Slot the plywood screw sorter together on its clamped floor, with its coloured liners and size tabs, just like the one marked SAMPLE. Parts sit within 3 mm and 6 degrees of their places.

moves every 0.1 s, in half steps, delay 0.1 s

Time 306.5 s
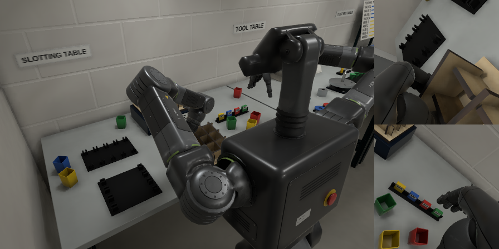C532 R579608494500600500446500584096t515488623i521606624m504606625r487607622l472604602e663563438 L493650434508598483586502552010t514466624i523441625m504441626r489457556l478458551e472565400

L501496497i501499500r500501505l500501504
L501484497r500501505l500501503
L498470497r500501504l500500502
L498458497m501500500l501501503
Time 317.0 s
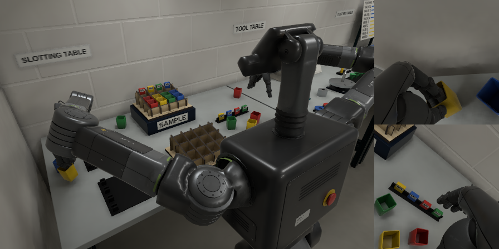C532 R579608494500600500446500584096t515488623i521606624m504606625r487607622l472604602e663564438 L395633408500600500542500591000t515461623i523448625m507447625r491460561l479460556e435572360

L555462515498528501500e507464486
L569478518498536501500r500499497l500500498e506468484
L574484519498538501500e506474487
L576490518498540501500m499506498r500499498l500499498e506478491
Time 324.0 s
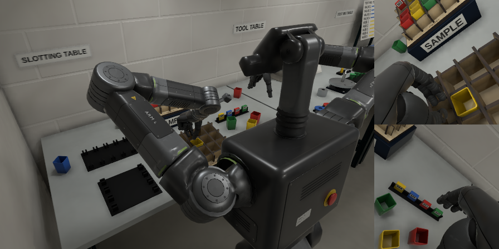C532 R579608494500600500445500584096t515488623i521606624m504606625r487607622l472604602e663563438 L498630438500600500561500421009t515466624i523441626m506441626r490459561l478460556e451555375

L381498482500476500500r500501505l501500502e447512429
L381504482500476500500l501500502e451518432
L383504481500476500500e459518433
L383502481500476500500e464522437
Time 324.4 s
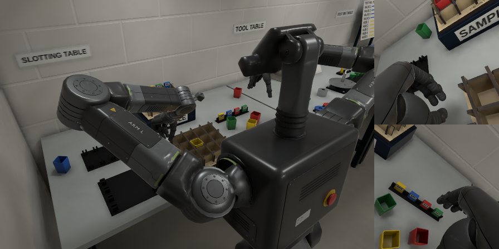C532 R579608494500600500445500584096t515488623i521606624m504606625r487607622l472604602e663564438 L474630434500600500574500433009t515466624i523441626m506441626r490460566l479460559e441559361

L380502480500474500500l500501501e467522438
L380504480501474502500e472522442
L382506479501476502500e477522446
L383504481500476500500e481522453
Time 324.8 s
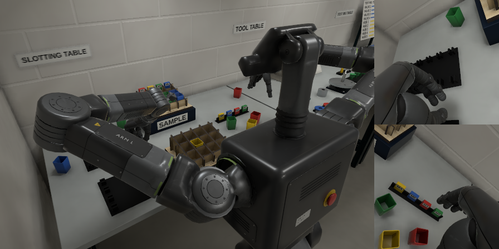C532 R579608494500600500446500584096t515488623i521606624m504606625r487607622l472604602e663564438 L447631430501600501586500448009t515466624i523441626m506441626r490460566l478461560e435563349

L381502482500476500500e485520458
L380502480498474501500
L383504481499476503500
L383504481501476502500
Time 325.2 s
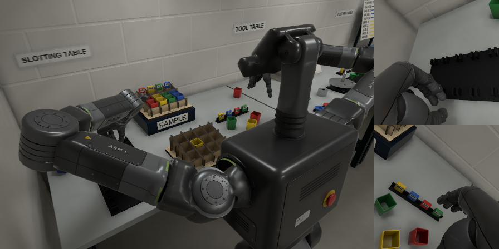C532 R579608494500600500445500584096t515488623i521606624m504606625r487607622l472604602e663564438 L426632427500600500592500462009t515466624i523441626m506441626r490460566l478461560e432568341

L384504480501476502500
L383502481501474502500
L383504481500474500500
L385506481500476500500
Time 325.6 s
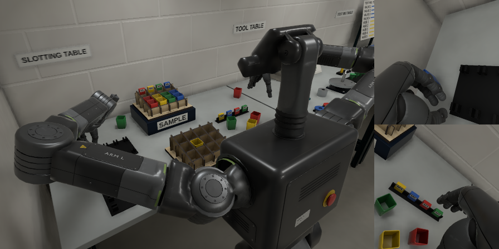C532 R579608494500600500446500584096t515488623i521606624m504606625r487607622l472604602e663564438 L402633423501600500598499479009t515466624i523441626m506441626r490460566l478461560e430572339

L389510483501478502500
L405514485501480502500
L433522489501486502500
L463518495501492502500
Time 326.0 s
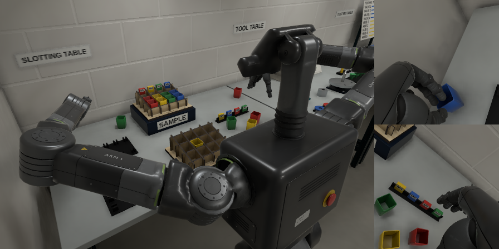C532 R579608494500600500446500584096t515488623i521606624m504606625r487607622l472604602e663564438 L382637420501600500600499492009t515466624i523441626m506441626r490460566l478461560e429577342

L486508497
hold
hold
hold
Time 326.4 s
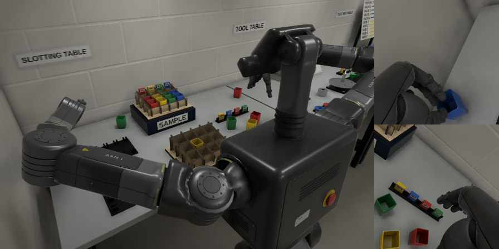C532 R579608494500600500446500584096t515488623i521606624m504606625r487607622l472604602e663564438 L380638420500600501600500493009t515466624i523441626m506441626r490460566l478461560e429577343

hold
hold
L502498499
L503498501
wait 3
L511510498498502501500
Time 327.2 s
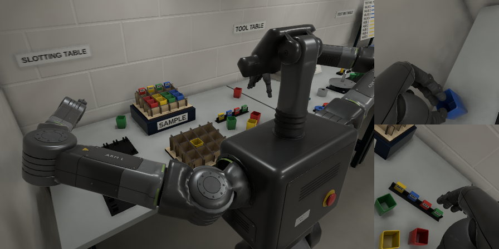C532 R579608494500600500446500584096t515488623i521606624m504606625r487607622l472604602e663564438 L381638420500600501600500493009t515466624i523441626m506441626r490460566l478461560e429577343

L518524498
L516534499
L506534498
L502522499
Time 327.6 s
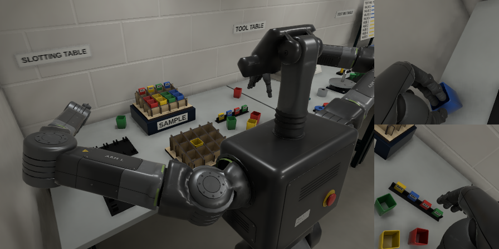C532 R579608494500600500445500584096t515488623i521606624m504606625r487607622l472604602e663564438 L383645420500600500600500493009t515466624i523441626m506441626r490460566l478461560e429579343

hold
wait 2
Lt500496500i500505500m500506500
hold
Lt500496501i500506500m500506500
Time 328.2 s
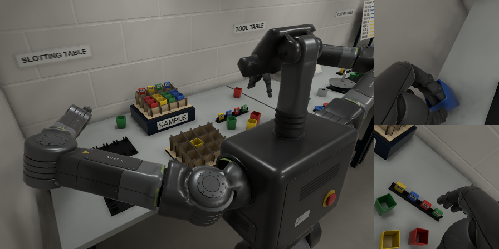C532 R579608494500600500445500584096t515488623i521606624m504606625r487607622l472604602e663564438 L383645421500600500600500493005t515464624i523443626m506444626r490460566l478461560e429580343

Lt500496500i500505499m500504499
Lt501498499i500502499m500502499
L501496497t501492496i499503498m500504497r500500498l501499498
L499482498t502487495i499505498m499506497r500500497
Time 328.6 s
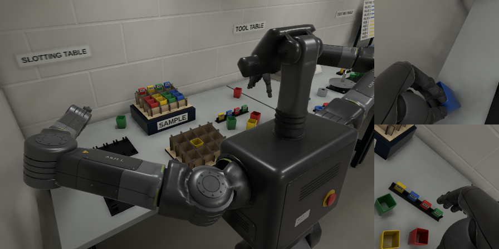C532 R579608494500600500445500584096t515488623i521606624m504606625r487607622l472604602e663564438 L383645421500600500600500493000t515462625i524447625m506447626r490460566l478461560e429580343

L500460500t501486495i499506498m499506497l501500497e504480500
L506440501500502500500r500500497l501500497
L516428502500504500500r500500497
L537436505500506500500m500507497r500500497l500500498
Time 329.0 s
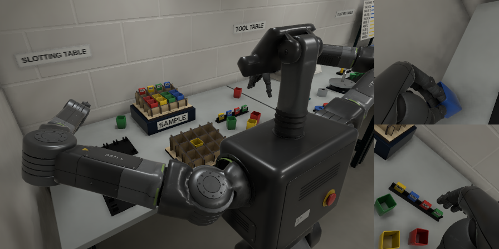C532 R579608494500600500446500584096t515488623i521606624m504606625r487607622l472604602e663563438 L384637421500600500600500492000t515461624i524447625m506447625r490460562l479461556e429576342

L564450511500512500500r500500497l500500498
L589466516499516503500e505478490
L606474520499518503500i498506497r500499497l500499498e507476496
L615480523499520503500e509474506
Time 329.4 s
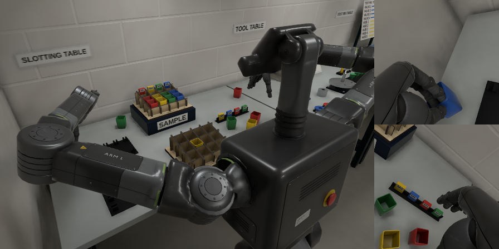C532 R579608494500600500445500584096t515488623i521606624m504606625r487607622l472604602e663563438 L397628423498600500599502483000t515461624i524447625m506448625r490460559l479460554e430571340

L618484524501522502500e508478509
L618484524501522502500r500499499l500499498e509480518
L615484523500520500500e510480522
L618484524500520500500e512478530
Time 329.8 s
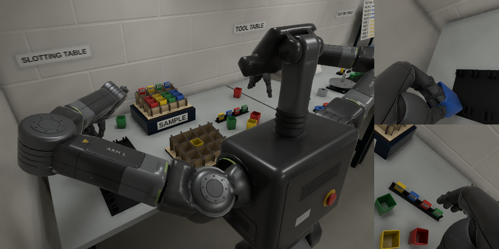C532 R579608494500600500445500584096t515488623i521606624m504606625r487607622l472604602e663564438 L421625428496600501595504469000t515461624i523447625m506448625r490459557l478459552e432567343

L618486524501522502500r500499499e517474537
L617486522501522502500e520474542
L617486522501520502500e523472547
L614486522501520502500e526474552
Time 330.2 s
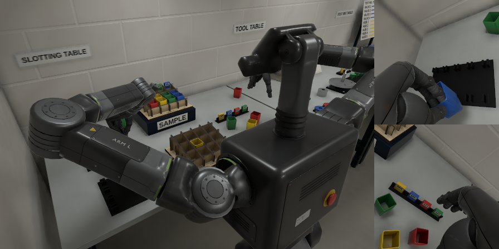C532 R579608494500600500446500584096t515488623i521606624m504606625r487607622l472604602e663564438 L444622434495600502589505455000t515461624i523447625m506448625r490458556l478459551e436561352

L616484525503522501500e531474556
L615484523502522499500e535476558
L615486523500522500500e540476562
L616486520501520502500e546474563
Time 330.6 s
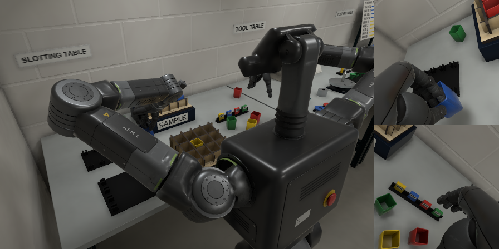C532 R579608494500600500446500584096t515488623i521606624m504606625r487607622l472604602e663564438 L468619439494600504582507443000t515461624i523447625m506448625r490458556l478459551e443556364

L616486520503520501500e552474562
L616484520503522501500
L612484523503522501500
L614484522503522501500
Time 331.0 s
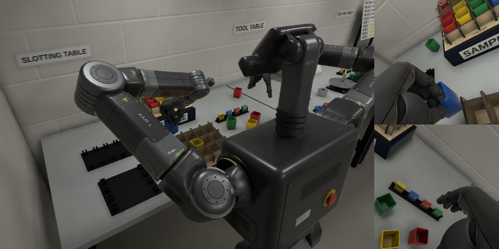C532 R579608494500600500446500584096t515488623i521606624m504606625r487607622l472604602e663564438 L492616444493600506572509431000t515461624i523447625m506448625r490458556l478459551e454552376

L614486522503520501500e570482557
L617488522503520501500e576484555
L615488523503522501500e577490553
L603506519503520501500e570500550
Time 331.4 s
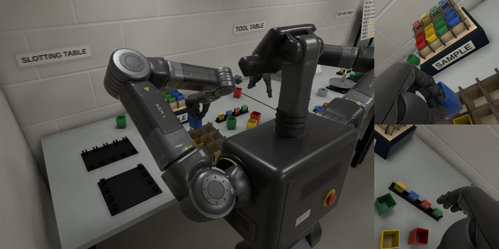C532 R579608494500600500446500584096t515488623i521606624m504606625r487607622l472604602e663563438 L515614449493599508562511422000t515461624i523447625m506448625r490458556l478459551e469549388

L584532515503516501500e556518550
L553552509500510500500e533544550
L523556502e507560543
L504540500e495552529
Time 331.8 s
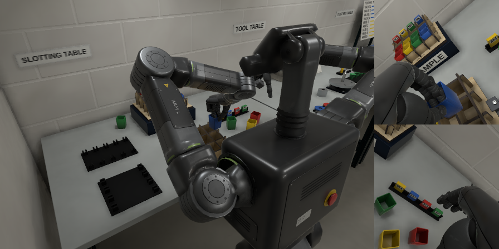C532 R579608494500600500446500584096t515488623i521606624m504606625r487607622l472604602e663563438 L531621452493599509554511416000t515461624i523447625m506448625r490458556l478459551e476556397

L498520497502500499500
hold
hold
hold
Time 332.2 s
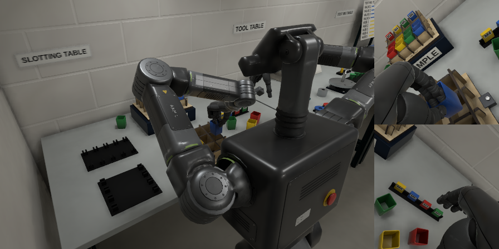C532 R579608494500600500445500584096t515488623i521606624m504606625r487607622l472604602e663563438 L531625452494599510554512416000t515461624i523447625m506448625r490458556l478459551e475559398

hold
hold
L497500499
L496500498
Li499505498m499507496r499499500
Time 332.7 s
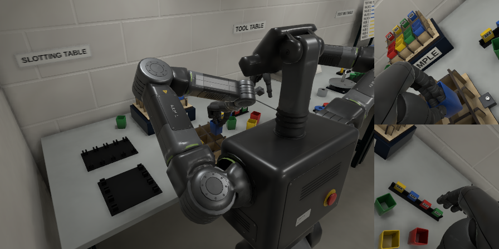C532 R579608494500600500446500584096t515488623i521606624m504606625r487607622l472604602e663563438 L530625452494599510554512416000t515461624i523447625m506448625r490458556l478459551e475559398

hold
hold
L500504500501502502500
L499512503500504504500e502518511
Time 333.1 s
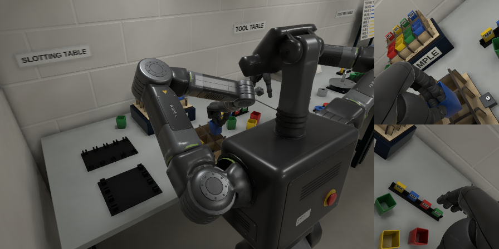C532 R579608494500600500445500584096t515488623i521606624m504606625r487607622l472604602e663563438 L530625452494599510554512416000t515461624i524447625m506448625r490457556l478459551e475559399

L498520504499504506500e504530517
L497526502500502504500e499536517
L497532499e495544518
L499540498e492558522
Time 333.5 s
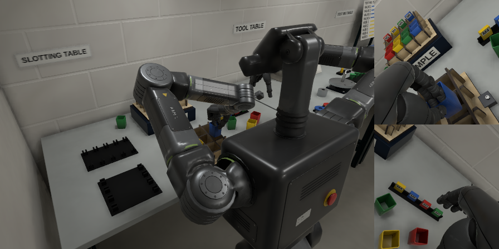C532 R579608494500600500446500584096t515488623i521606624m504606625r487607622l472604602e663563438 L530630453491599510551514415000t515461624i524447625m506448625r490457556l478459551e475566402

L494542502496500498500e488568518
L491544504493498493500i499502500m500504499e482568512
L487546501489498490500i499505498m500504498e483554506
L483552499485498488500
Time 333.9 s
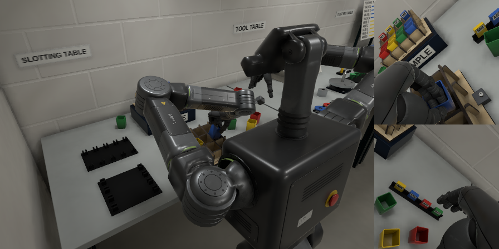C532 R580608493499600500446500584096t515488623i521606624m504606625r487607622l472604602e663563438 L532633453493599511551513415000t515462624i523448625m506450624r490457556l478459551e472576404

L481558500481498486500
R492500505 L493502504500500500500
L491500501501498502500
hold
